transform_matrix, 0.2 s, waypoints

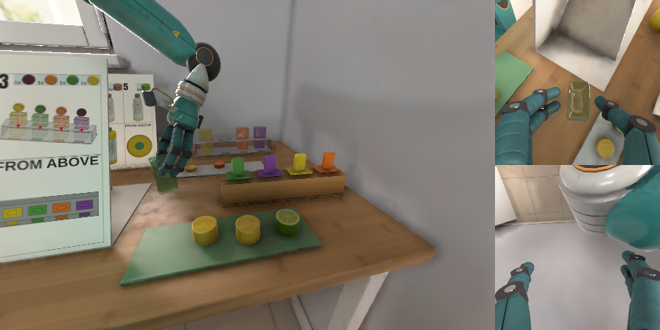R 132 -310 431, 20 -9 -97, 44 90 1, 126, tips 0 -75 146, 12 74 147, -12 74 147. L 222 449 67, -50 -2 -86, -4 100 0, 50, tips 0 34 146, 12 -33 147, -12 -33 147. Base. Head 52 24. Camera 157 72 214, 57 72 -41, 78 -62 0
right matrix: -0.874 0.441 0.205 0.132 0.432 0.897 -0.092 -0.310 -0.224 0.008 -0.974 0.431; gripper: 0.126; thumb: 0.000 -0.075 0.146; index: 0.012 0.074 0.147; middle: -0.012 0.074 0.147
left matrix: -0.863 -0.040 -0.503 0.222 -0.036 0.999 -0.017 0.449 0.503 0.003 -0.864 0.067; gripper: 0.050; thumb: 0.000 0.034 0.146; index: 0.012 -0.033 0.147; middle: -0.012 -0.033 0.147
base: 0.000 0.000 0.000
head: 0.900 0.418

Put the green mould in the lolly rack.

left matrix: -0.864 -0.039 -0.502 0.221 -0.036 0.999 -0.017 0.449 0.503 0.003 -0.865 0.067; gripper: 0.029; thumb: 0.000 0.022 0.146; index: 0.012 -0.021 0.147; middle: -0.012 -0.021 0.147
